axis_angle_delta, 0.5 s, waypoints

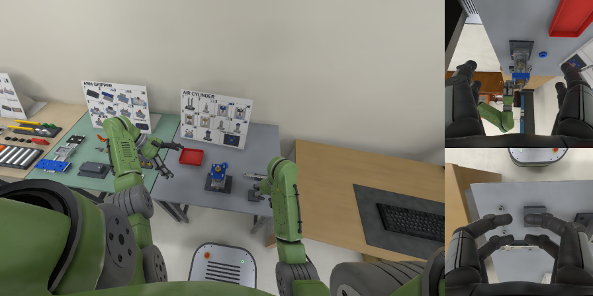R 387 -148 98, 1 0 -100, 0 100 0, 15, tips 18 -16 131, 18 15 131, -18 16 130, -18 -15 130. L 449 280 202, 0 -64 -76, 100 0 0, 126, tips 18 74 147, 18 -74 147, -18 -74 147, -18 74 147. Base. Camera 105 12 826, 58 8 -81, 14 -99 0

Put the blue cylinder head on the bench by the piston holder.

right position: 2.9 9.2 11.2; rotation: 0.76 0.65 0.07 0.3; gripper: 1.5; thumb: 0.0 0.0 0.0; index: 0.0 -0.1 0.0; middle: 0.0 0.0 0.0; ring: 0.0 0.0 0.0
left position: 0.0 0.0 0.0
base: 0.0 0.0 0.0
